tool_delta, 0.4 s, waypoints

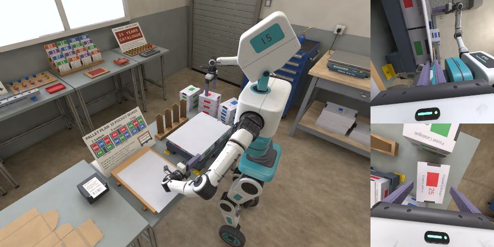R 207 915 1529, 0 100 0, 53 0 85, 123. L 78 979 863, 66 0 75, 0 -100 0, 14. Base. Camera 1122, 0 64 77, 100 0 0

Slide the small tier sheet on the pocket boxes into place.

R500501500500500500499 L507501482500501500500 B500500500
